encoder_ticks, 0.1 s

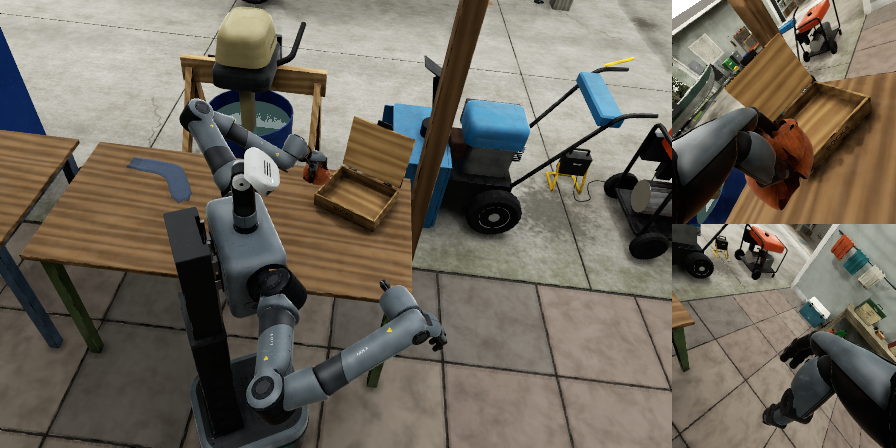R joints 118 140 -97 119 -83 80 -168, 379 -425 403, -8 2 -100, 98 -16 -8, 73, tips 16 2 124, 28 91 125, 6 91 125, -17 91 121. L joints 64 128 -91 142 46 -42 81, 441 437 234, 2 1 -100, -91 -41 -2, 12, tips 17 -32 124, 25 -60 125, 6 -61 125, -13 -55 121. Torso joints 695. Base. Camera -147 -936 1524, 31 62 -72, 92 -38 7
3385,3636,941,3407,1100,2954,139,73,16,2,124,28,91,125,6,91,125,-17,91,121,2776,3508,1014,3659,2576,1574,2965,12,17,-32,124,25,-60,125,6,-61,125,-13,-55,121,695,0,0,2048

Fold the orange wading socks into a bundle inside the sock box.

3386,3639,942,3409,1100,2955,138,73,16,2,124,27,91,125,6,91,125,-16,91,121,2776,3511,1014,3661,2575,1575,2965,11,17,-33,123,25,-60,125,6,-61,125,-13,-54,121,695,4,0,2048
